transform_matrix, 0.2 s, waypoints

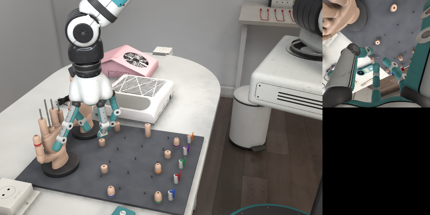R 477 402 148, 0 0 -100, -98 -20 0, 33, tips 0 -24 147, 112 -36 129, 14 20 146, -14 20 147, -111 -36 131. Camera -13 907 598, 44 -74 -50, -86 -51 -1
matrix: 0.202 -0.979 -0.003 0.477 -0.979 -0.202 -0.005 0.402 0.004 0.004 -1.000 0.148; gripper: 0.033; thumb: 0.000 -0.024 0.147; index: 0.112 -0.036 0.129; middle: 0.014 0.020 0.146; ring: -0.014 0.020 0.147; little: -0.111 -0.036 0.131

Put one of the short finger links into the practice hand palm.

matrix: 0.161 -0.986 0.029 0.468 -0.986 -0.160 0.053 0.399 -0.048 -0.037 -0.998 0.103; index: 0.112 -0.036 0.130; little: -0.113 -0.037 0.128
